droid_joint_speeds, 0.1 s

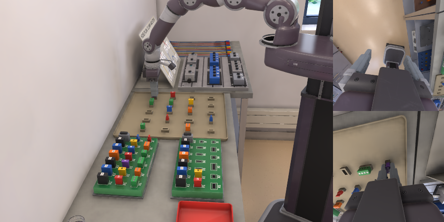R joints 78 72 9 62 0 37 -18, 163 -684 34, 0 0 -100, -87 -49 0, 12. L joints 1 38 20 78 0 43 -1, 523 195 194, 0 0 -100, 0 -100 0, 94. Torso joints 830. Base. Camera 1205 176 644, -70 -54 -46, -59 81 -4

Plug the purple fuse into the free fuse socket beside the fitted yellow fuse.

[0.00, -0.04, -0.01, 0.02, 0.00, 0.03, 0.00, 1.00, 0.00, 0.00, 0.00, 0.00, 0.00, 0.00, 0.00, 0.00, 0.000, 0.000, 0.000, 0.00]
